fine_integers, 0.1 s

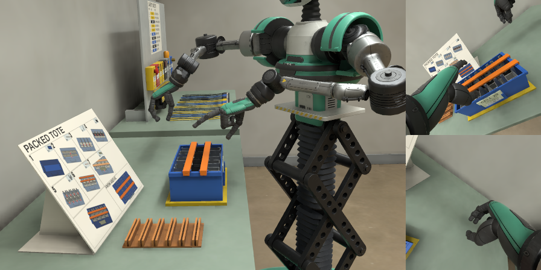R 480 -265 177, 0 0 -100, 82 -58 0, 24, tips 15 27 124, 23 66 125, 6 66 125, -10 40 66, -21 39 60. L 400 70 169, 19 -13 -97, -85 48 -23, 89, tips 15 -41 123, 26 -140 100, 4 -149 106, -10 -43 55, -21 -42 51. Base. Camera 1035 1193 507, -43 -87 -25, -89 45 -4
48045,-26458,17742,-27887,-14417,-7,2406,1504,2689,12398,2336,6604,12540,646,6586,12493,-963,4042,6632,-2146,3918,5994,39959,6982,16870,-15148,26163,-3131,8909,1522,-4055,12327,2612,-13997,10019,447,-14929,10619,-1003,-4330,5546,-2144,-4176,5067,0,0,0

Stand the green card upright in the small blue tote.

47358,-27257,18408,-27888,-14418,-8,2830,1504,2389,12398,2336,7004,12540,646,6986,12492,-964,4045,6641,-2112,3915,5951,39975,7786,17638,-15147,26160,-3135,8604,1522,-2355,12527,2512,-12097,11519,547,-12229,12320,-1003,-4030,6246,-2044,-3976,5667,7,-2,0
